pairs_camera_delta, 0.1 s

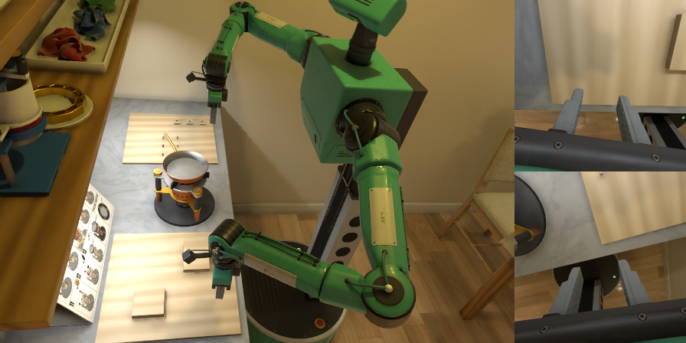R -167 -207 1408, -15 75 65, -7 -66 75, 44. L -101 315 1025, -14 75 64, 1 -65 76, 42. Base. Camera 1015, 14 -75 -65

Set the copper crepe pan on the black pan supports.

R: position x=+1 y=-19 z=+29 rotation rx=+0.1 ry=+0.1 rz=+0.0 | L: position x=+0 y=+0 z=+0
